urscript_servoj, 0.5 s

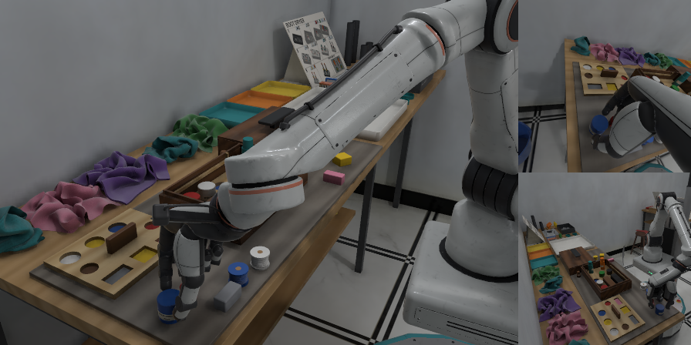R joints -58 22 96 -65 71 105, 507 456 51, 16 20 -97, 79 -61 0, 30, tips 21 31 176, 22 102 178, 9 62 105, -14 57 94, -30 55 85. Torso joints 355. Camera 150 904 536, 38 -81 -44, -90 -43 1
servoj([-1.0202, 0.3831, 1.6832, -1.1395, 1.2445, 1.8255])
rq_move(199)
set_thumb([0.021, 0.031, 0.176])
set_index([0.022, 0.102, 0.178])
set_middle([0.009, 0.062, 0.105])
set_ring([-0.014, 0.057, 0.094])
set_little([-0.030, 0.055, 0.085])
set_torso([0.355])

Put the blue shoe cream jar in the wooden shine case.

servoj([-1.0179, 0.3795, 1.6875, -1.1392, 1.2416, 1.8252])
rq_move(215)
set_thumb([0.022, 0.036, 0.176])
set_index([0.022, 0.096, 0.178])
set_middle([0.009, 0.062, 0.104])
set_ring([-0.014, 0.057, 0.093])
set_little([-0.030, 0.055, 0.084])
